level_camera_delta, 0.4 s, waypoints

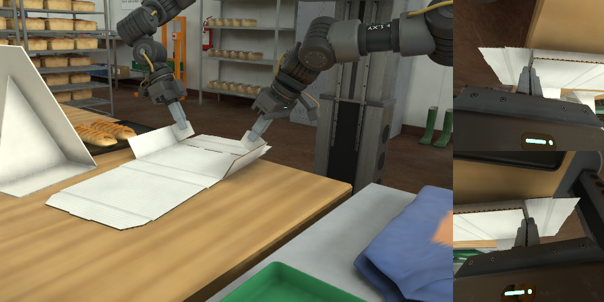R -109 251 1026, 44 86 -25, 37 8 93, 2. L 75 249 925, -45 86 25, -59 -8 -80, 2. Base. Camera 305, 1 30 95, 100 -3 0

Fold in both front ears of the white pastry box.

R500501505494486505520 L504502503493514503518 B500500500
